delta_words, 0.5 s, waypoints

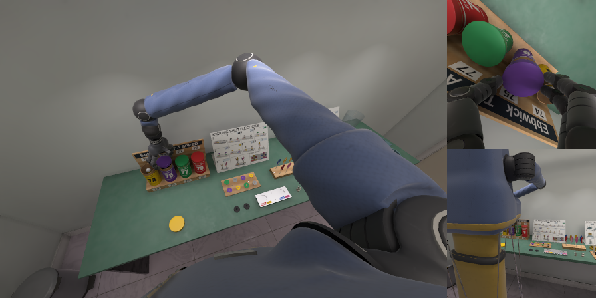R -355 705 540, -11 99 8, -61 0 -79, 78, tips 0 -49 177, 15 52 178, -15 51 178. Base. Camera 931, 0 75 66, 100 0 0

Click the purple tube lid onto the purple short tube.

R left 1 down 4 tipaway 0 close 15t500515498i500487499m500488499 B500500500
